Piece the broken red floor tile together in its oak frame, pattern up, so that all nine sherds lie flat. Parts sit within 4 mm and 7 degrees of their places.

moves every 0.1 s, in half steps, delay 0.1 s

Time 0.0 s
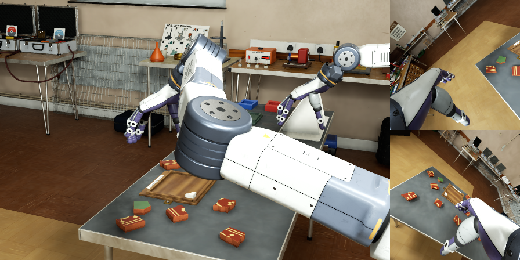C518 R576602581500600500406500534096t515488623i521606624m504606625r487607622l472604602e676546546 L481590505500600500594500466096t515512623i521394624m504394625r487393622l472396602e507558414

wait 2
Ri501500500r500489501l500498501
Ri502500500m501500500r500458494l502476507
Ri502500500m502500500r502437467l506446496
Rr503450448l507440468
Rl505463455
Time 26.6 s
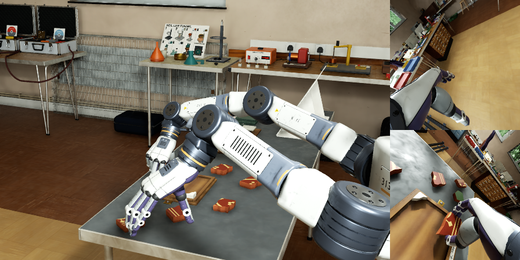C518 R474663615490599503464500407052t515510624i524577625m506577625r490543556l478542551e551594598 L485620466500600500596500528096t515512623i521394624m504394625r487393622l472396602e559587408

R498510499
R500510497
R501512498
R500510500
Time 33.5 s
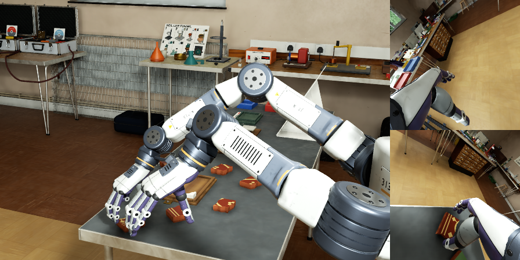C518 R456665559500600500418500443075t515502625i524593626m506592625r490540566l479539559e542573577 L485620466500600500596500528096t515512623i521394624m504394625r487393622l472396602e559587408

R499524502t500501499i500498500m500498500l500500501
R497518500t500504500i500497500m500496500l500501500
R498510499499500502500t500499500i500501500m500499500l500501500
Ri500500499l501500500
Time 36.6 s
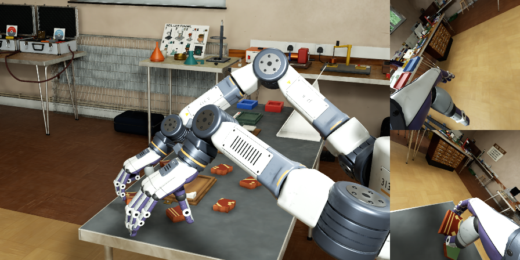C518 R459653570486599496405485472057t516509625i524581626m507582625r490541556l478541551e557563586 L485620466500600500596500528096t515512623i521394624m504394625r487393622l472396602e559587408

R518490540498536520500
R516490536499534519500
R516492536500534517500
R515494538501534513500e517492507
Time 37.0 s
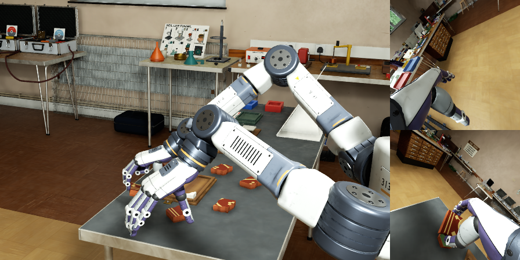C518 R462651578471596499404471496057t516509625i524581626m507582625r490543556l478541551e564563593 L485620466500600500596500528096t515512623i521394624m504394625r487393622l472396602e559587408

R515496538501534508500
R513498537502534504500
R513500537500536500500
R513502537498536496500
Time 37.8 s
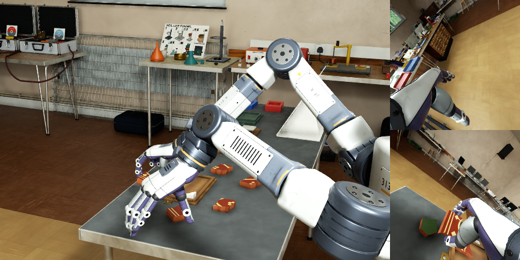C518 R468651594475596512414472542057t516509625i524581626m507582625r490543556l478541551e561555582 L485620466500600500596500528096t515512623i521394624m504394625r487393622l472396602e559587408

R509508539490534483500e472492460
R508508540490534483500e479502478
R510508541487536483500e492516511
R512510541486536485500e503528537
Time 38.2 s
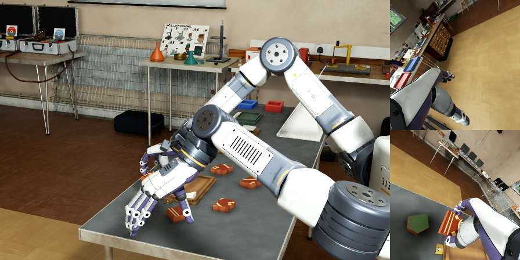C518 R470653602489599510424485563057t516509625i524581626m507582625r490543556l478541551e557555578 L485620466500600500596500528096t515512623i521394624m504394625r487393622l472396602e559587408

R514510539487534488500e507534549
R514508539490534490500e508536547
R514504539491534491500e506532539
R514502539494536495500
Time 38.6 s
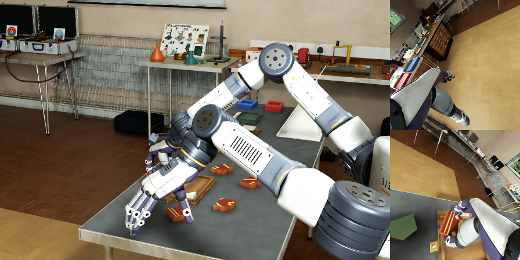C518 R473655610498600503440497580057t516509625i524581626m507582625r490543556l478541551e558562587 L485620466500600500596500528096t515512623i521394624m504394625r487393622l472396602e559587408

R512500541497536498500
R512500541500534500500
R514500539502534501500
R514498539502534501500
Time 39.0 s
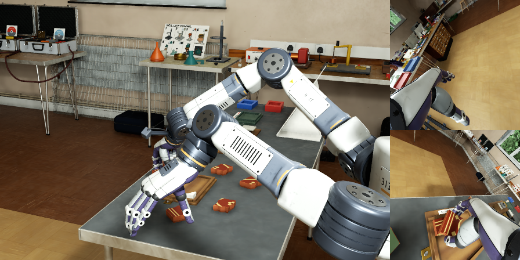C518 R476655618500600500462500592057t516509625i524581626m507582625r490543556l478541551e557565588 L485620466500600500596500528096t515512623i521394624m504394625r487393622l472396602e559587408

R514498539501536498500
R514500539500536500500
R514500539500534500500
R514500542500534500500
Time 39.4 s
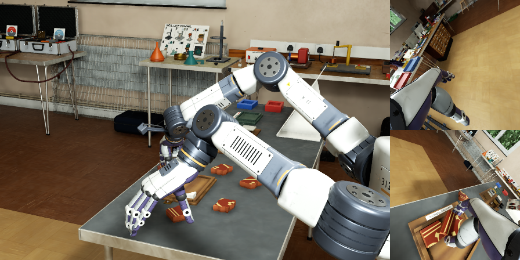C518 R478655626500600501486499599057t516509625i524581626m507582625r490543556l478541551e554567588 L485620466500600500596500528096t515512623i521394624m504394625r487393622l472396602e559587408

R514500539500534500500
R514500539500536500500
R514500539501536498500
R514500539501534498500
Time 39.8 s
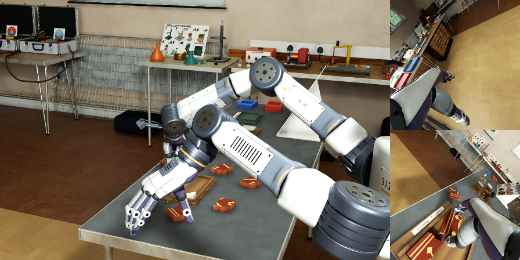C518 R481655634500600500510500600057t516509625i524581626m507582625r490543556l478541551e551572589 L485620466500600500596500528096t515512623i521394624m504394625r487393622l472396602e559587408

R514502539502534501500
R513504537502532501500
R511508533500526500500
R508514520500516500500
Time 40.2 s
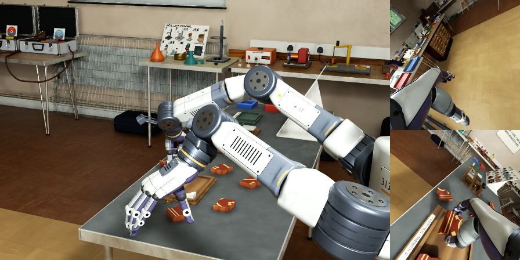C518 R484656642500600501532499595057t516509624i524581626m507582625r490543556l478541551e548578589 L485620466500600500596500528096t515512623i521394624m504394625r487393622l472396602e559587408

R505518511500508500500
R500512503
R500504500
hold
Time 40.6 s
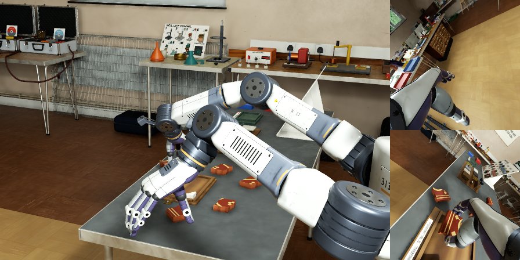C518 R485659644500600501538499593057t516509624i524581626m507582625r490543556l478541551e547581589 L485620466500600500596500528096t515512623i521394624m504394625r487393622l472396602e559587408

hold
hold
R498502499
R498506499
R498508499
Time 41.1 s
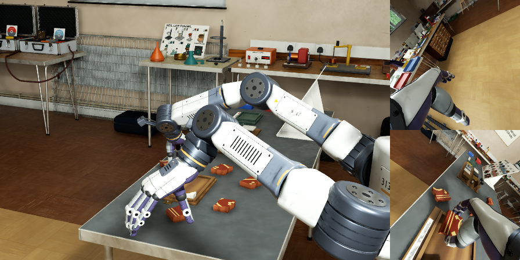C518 R485660644500600501537499593057t516509624i524581626m507582625r490543556l478541551e547581589 L485620466500600500596500528096t515512623i521394624m504394625r487393622l472396602e559587408

R498510499
R498510499e493502493
R501512498
R500510497
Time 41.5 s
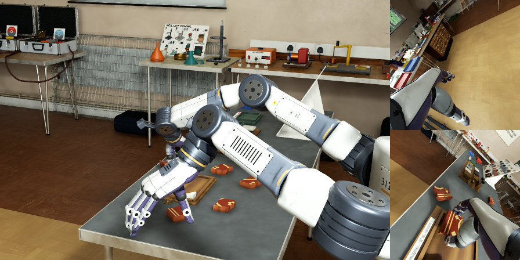C518 R484662644500600501537499593057t516509624i524581626m507582625r490543556l478541551e546582588 L485620466500600500596500528096t515512623i521394624m504394625r487393622l472396602e559587408

R501512498
R500512500
R500512500
R498510499
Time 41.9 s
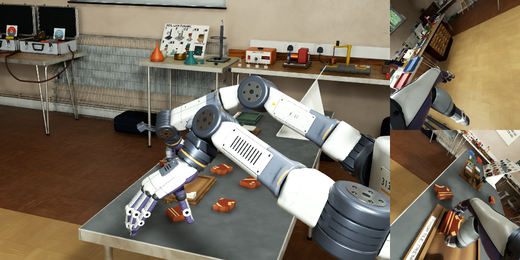C518 R484664643500600501537499593057t516509624i524581626m507582625r490543556l478541551e545583588 L485620466500600500596500528096t515512623i521394624m504394625r487393622l472396602e559587408

R498510499
R500508500
hold
hold
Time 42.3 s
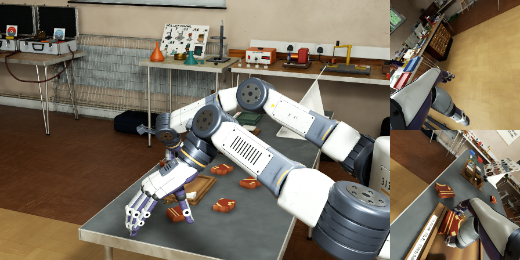C518 R484666643500600501537499593057t516509624i524581626m507582625r490543556l478541551e545584588 L485620466500600500596500528096t515512623i521394624m504394625r487393622l472396602e559587408

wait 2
R499500502
hold
R499500504
hold
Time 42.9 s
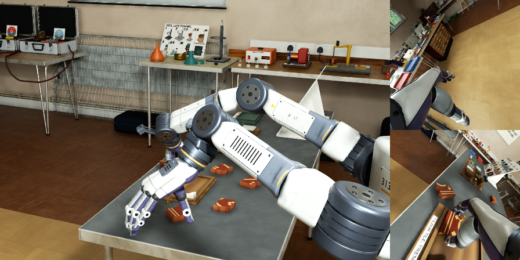C518 R484666644500600501537499593057t516509624i524581626m507582625r490543556l478541551e545585588 L485620466500600500596500528096t515512623i521394624m504394625r487393622l472396602e559587408

R500500503
R500502500
hold
hold
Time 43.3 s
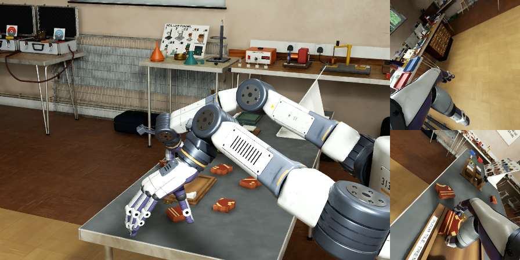C518 R484666644500600501537499593057t516509624i524581626m507582625r490543556l478541551e544585589 L485620466500600500596500528096t515512623i521394624m504394625r487393622l472396602e559587408

R500502500
hold
R500504500
hold
R500500500
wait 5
Rt502517499i500491499m499491499
Rt500506500i500497500m500497500
Rt500499500i500501500m500501500
Rt500497500i500503500m500503500
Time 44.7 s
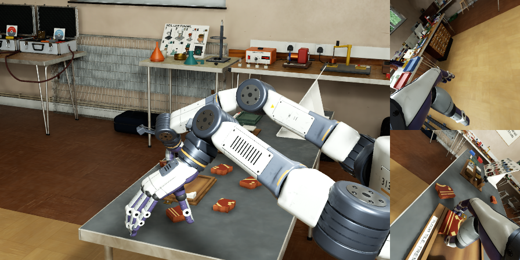C518 R484666644500600501537499593059t516508625i524581626m507582625r490543556l478541551e544585589 L485620466500600500596500528096t515512623i521394624m504394625r487393622l472396602e559587408

Rt500496500i500505500m500506500
Rt499494500i500509500m500509500r500498504l500499503
Rt499497500i500506500m500509500
Rm500507500r500498507l501498506
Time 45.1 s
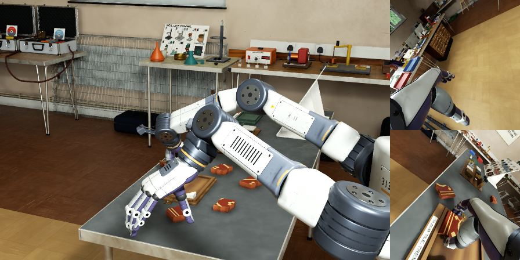C518 R484666644500600501537499593072t515502625i524589626m507590625r490542558l478541552e545585589 L485620466500600500596500528096t515512623i521394624m504394625r487393622l472396602e559587408

Rt500501500m500501500l500499503
Rm500498500r500500504l500500502
Rr500500502l500500502
R500494500r500500502
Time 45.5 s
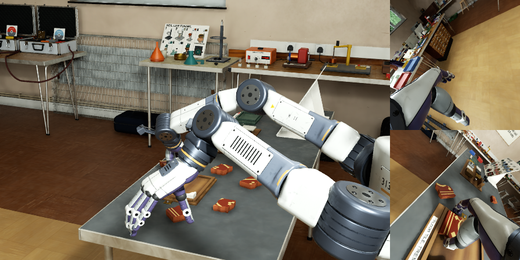C518 R484667644500600501537499593073t515503625i524590626m507592625r490541564l478540556e545585589 L485620466500600500596500528096t515512623i521394624m504394625r487393622l472396602e559587408

R500488500r500500502
R500476500l500500502
R500470500
R498476499l501500501
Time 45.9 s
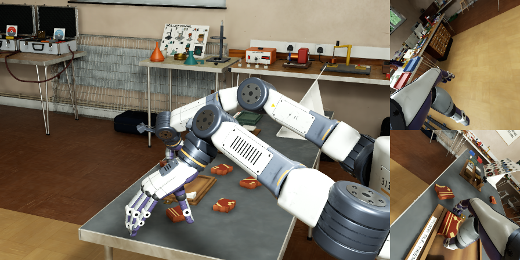C518 R484663644500600501537499593073t515503625i524590626m507591625r490541566l478539559e546583589 L485620466500600500596500528096t515512623i521394624m504394625r487393622l472396602e559587408

hold
hold
hold
R500488500
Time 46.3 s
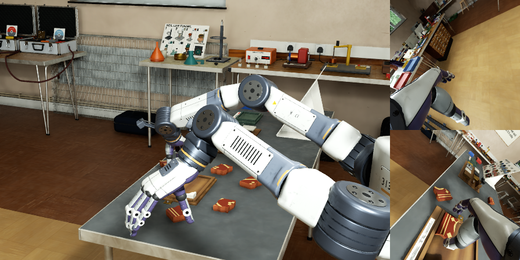C518 R484661644500600501537499593073t515503625i524590626m507591625r490541566l479539559e546582589 L485620466500600500596500528096t515512623i521394624m504394625r487393622l472396602e559587408

R506476502
R528474505
R556482508
R579490513500502500500t500505500i499498500m500497500r500500499e561446529
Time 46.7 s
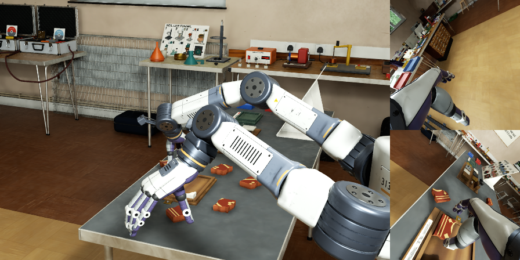C518 R487657645500600501537499593073t515503625i524590626m507591625r490541566l479539559e551576591 L485620466500600500596500528096t515512623i521394624m504394625r487393622l472396602e559587408

R590496515500504500500t500499500i500501500m499500500r500499500
R596500517498504499500t500507500i500497500m500496500r500500499l500500499
R597502516t500499500i500500499m499500500r500500501l500500501e566456518
R597502516498502499500i500500499m500501500
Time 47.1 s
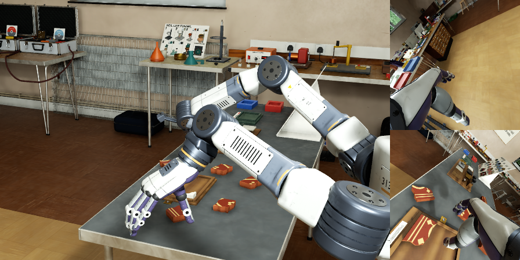C518 R505657648500600500539500592067t515507625i524589626m506589625r490540565l479539559e565567597 L485620466500600500596500528096t515512623i521394624m504394625r487393622l472396602e559587408

R597500516500504500500i500501500m500501500l500500501
R594500516
R593500518500504500500e550464496
R598502519
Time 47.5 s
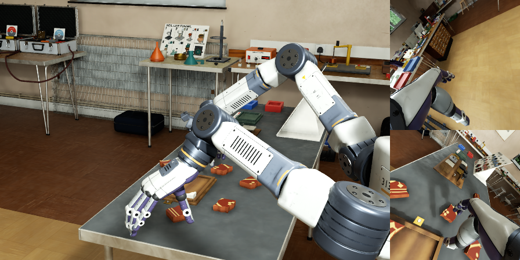C518 R525657651499600500541500591070t515504625i524589625m506590625r490540566l479539560e577559597 L485620466500600500596500528096t515512623i521394624m504394625r487393622l472396602e559587408

R596500517
R594502516498502499500
R594502516498504499500i500499500e539472491
R593502515t500505500i500497500m500497500r500500499l500500499
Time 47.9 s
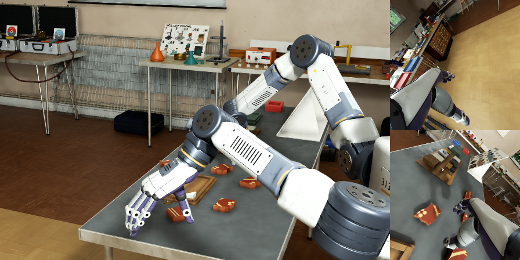C518 R544657654499600500542501591070t515504625i524589625m506590625r490540566l479539560e586553596 L485620466500600500596500528096t515512623i521394624m504394625r487393622l472396602e559587408

R593502515501504498500t500499500i500499500m500499500
R585510515t500499500i500501500
R571516514500502500500t500498500
R541524508
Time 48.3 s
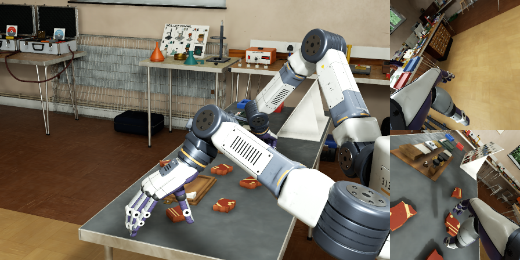C518 R562659657500600500544500590069t515505625i524588625m506588625r490540566l479539559e592550595 L485620466500600500596500528096t515512623i521394624m504394625r487393622l472396602e559587408

R516526502
R502518501
hold
hold
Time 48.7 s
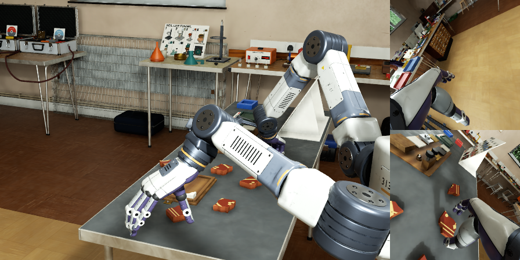C518 R566663658500600499544501590069t515505625i524589625m506588625r490540566l479539559e592551596 L485620466500600500596500528096t515512623i521394624m504394625r487393622l472396602e559587408

hold
hold
R498506499t500501500i500498500m500499500
R501514498t500507500i500495500m500496499r500500499l500500499
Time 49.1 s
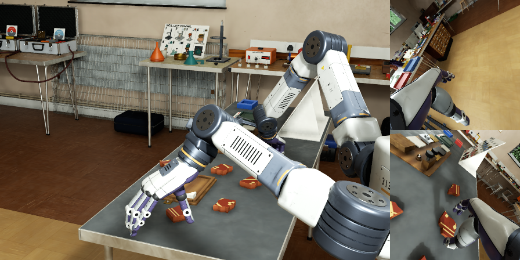C518 R566662658500600500544501590069t515505625i524589625m506588625r490540566l479539559e591551596 L485620466500600500596500528096t515512623i521394624m504394625r487393622l472396602e559587408

R501522498t500501500i500499500m500499500r500500501l500500501
R503526500501500498500t500507500i500496500m500496500r500500499l500500499
R500524500t500501499i500499500m500499500r500500501l500500501
R500518500t500506500i500496500m500496500r500500499l500500499
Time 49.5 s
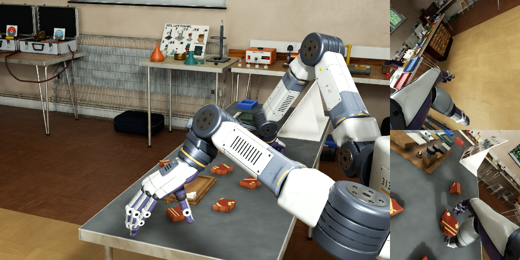C518 R566667658500600500544500590060t515510625i524585625m506585625r490540565l479539559e589554598 L485620466500600500596500528096t515512623i521394624m504394625r487393622l472396602e559587408

R500510500t500498500i500501500m500501500r500500501l500500501
Ri500501500m500501500
hold
hold
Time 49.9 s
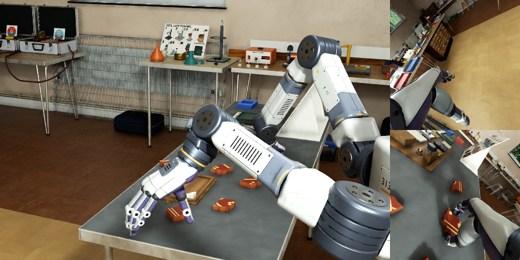C518 R566669658500600500544500590061t515509625i524585625m506585625r490540566l478539560e589554598 L485620466500600500596500528096t515512623i521394624m504394625r487393622l472396602e559587408

hold
Rt500504500i500495500m500495500
hold
Rt500504500i500495500m500495500
Rt500504500i500495500m500495500
Ri500495500m500495500
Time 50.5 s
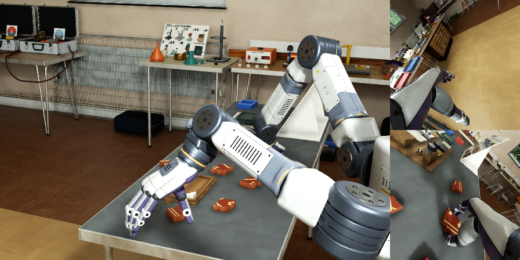C518 R566669658500600500544500590052t515513625i524579625m506580625r490540566l478539560e589554598 L485620466500600500596500528096t515512623i521394624m504394625r487393622l472396602e559587408

Rt500499500i500495500m500495500
Rt500503500i500499500m500499500
Rt501513498i499496499m500497499r500500498l500500498
Rt501522497i499493499m500494498r500500497l501500497
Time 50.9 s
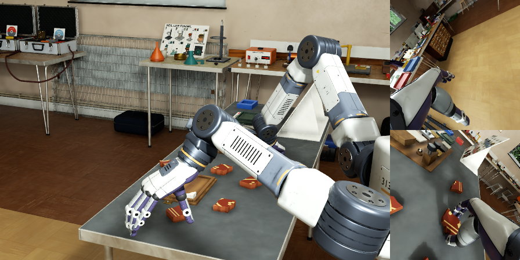C518 R566669658500600500544500590049t515513625i524576626m506576625r490540566l478539560e589554598 L485620466500600500596500528096t515512623i521394624m504394625r487393622l472396602e559587408

Rt501523496i499490498m500491497r500500497
Rt502522496i499487498m500488497r500500497l501501497
Rr500500497
Rr500500497l500500498
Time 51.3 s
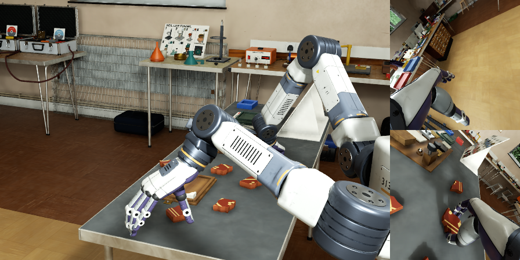C518 R566669658500600500544500590045t515516624i524576625m506576625r490540562l479540556e589554598 L485620466500600500596500528096t515512623i521394624m504394625r487393622l472396602e559587408

Rr500500497l500500498
hold
R500498500r500501497l500501498
R500488500
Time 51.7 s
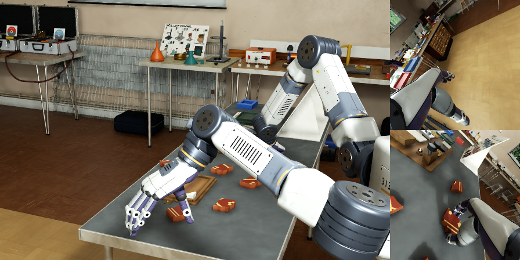C518 R566669658500600500544500590045t515515624i524576625m506576625r490540559l479540553e589554598 L485620466500600500596500528096t515512623i521394624m504394625r487393622l472396602e559587408

R500476497
R496454495500498500500t502523495r499501499l500501498
R490440490500492500500
R474446481500482500500
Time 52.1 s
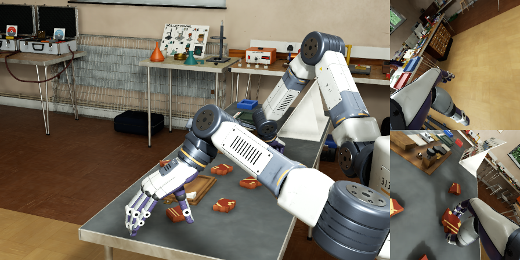C518 R565661657500600500542500591045t515516624i524576625m506576625r490542557l478542551e592550595 L485620466500600500596500528096t515512623i521394624m504394625r487393622l472396602e559587408

R459466471500472500500r500501499
R452486468500466500500
R450494467500464500500e510492493
R452498468500464500500e523502506
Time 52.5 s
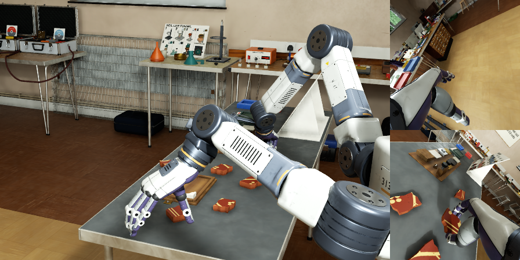C518 R556656651500600501522499598045t515516624i524576625m506576625r490542556l478542551e594546592 L485620466500600500596500528096t515512623i521394624m504394625r487393622l472396602e559587408

R453498466499464502500e533508516
R453498466499464502500e536514521
R451498465500464500500e537518524
R450500467500464500500e531522525
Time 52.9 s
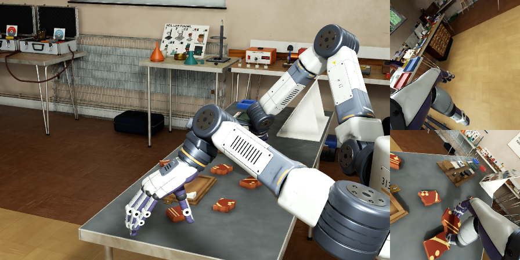C518 R547656644500600500497500600045t515516624i524576625m506576625r490542556l478542551e601549595 L485620466500600500596500528096t515512623i521394624m504394625r487393622l472396602e559587408

R450500467500464500500
R450500467499464502500
R451498465500464500500
R451500465500464500500
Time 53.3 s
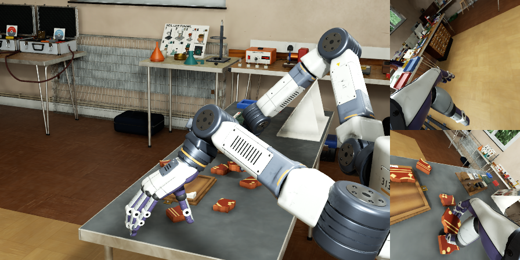C518 R536656637500600500472500596045t515516624i524576625m506576625r490542556l478542551e603551598 L485620466500600500596500528096t515512623i521394624m504394625r487393622l472396602e559587408

R453500466500466500500
R451500465499466502500
R450498467499466502500
R450500467499464502500
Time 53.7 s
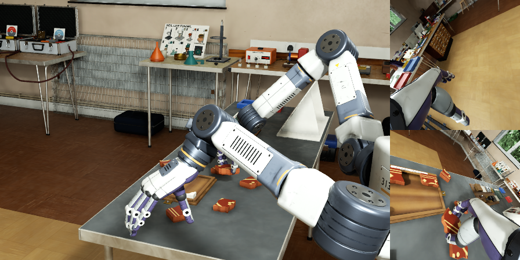C518 R526656630500600500449500586045t515516624i524576625m506576625r490542556l478542551e601553599 L485620466500600500596500528096t515512623i521394624m504394625r487393622l472396602e559587408

R452500468500464500500
R453500466500464500500
R451498465500464500500
R451498465499466502500e480506503
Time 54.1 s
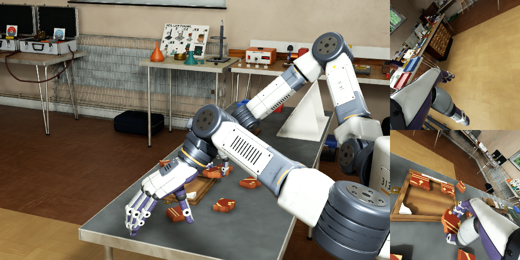C518 R517656624501600500430500571045t515516624i524576625m506576625r490542556l478542551e598555601 L485620466500600500596500528096t515512623i521394624m504394625r487393622l472396602e559587408

R451498465499464502500
R451500465500464500500
R453500466500464500500
R450498467499464502500
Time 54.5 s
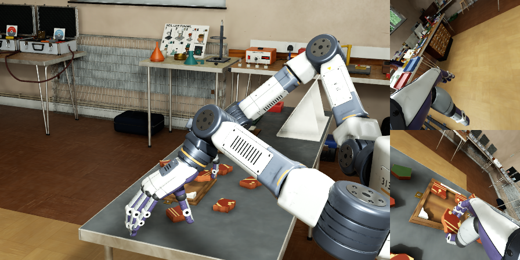C518 R507656617501600500414500551045t515516624i524576625m506576625r490542556l478542551e593557602 L485620466500600500596500528096t515512623i521394624m504394625r487393622l472396602e559587408

R451500465499466502500e475514504
R456504468500468500500
R463506473500472500500
R476514482499482502500
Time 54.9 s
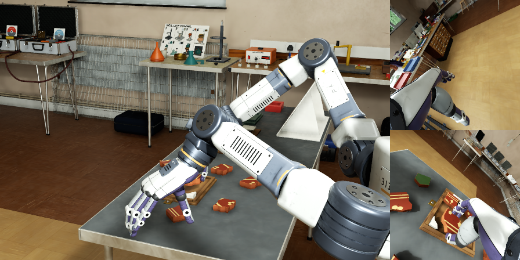C518 R498657610501600500405501530045t515516624i524576625m506576625r490542556l478542551e589561604 L485620466500600500596500528096t515512623i521394624m504394625r487393622l472396602e559587408

R490520493499492502500
R500516497
hold
hold
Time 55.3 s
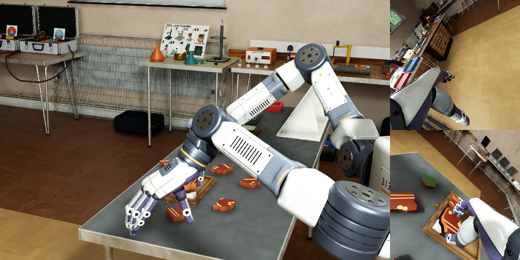C518 R497660609500600499404500527045t515516624i524576625m506576625r490542556l478542551e587563605 L485620466500600500596500528096t515512623i521394624m504394625r487393622l472396602e559587408

Rt503522496r500501500
hold
R500502500
R500504500
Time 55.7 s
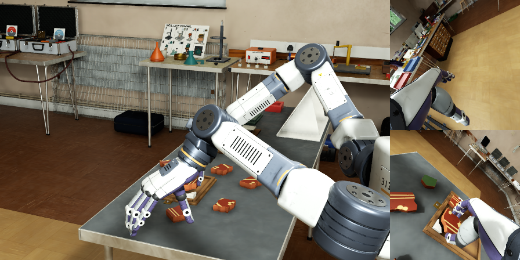C518 R497660609500600500404500527045t516515624i524576625m506575625r490543556l478542551e587563605 L485620466500600500596500528096t515512623i521394624m504394625r487393622l472396602e559587408

R502508501
R500510503
R500512503
R500512500502502501500e488498496
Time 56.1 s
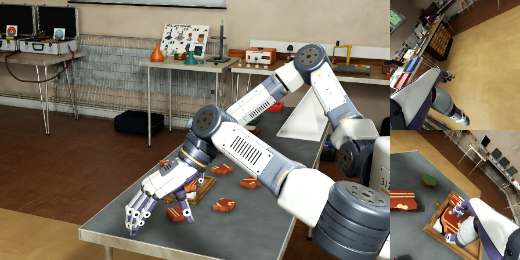C518 R497662609500600499404500527045t516515624i524576625m506575625r490543556l478542551e587564606 L485620466500600500596500528096t515512623i521394624m504394625r487393622l472396602e559587408

R500512500
R500510500
R500512500
R502512501
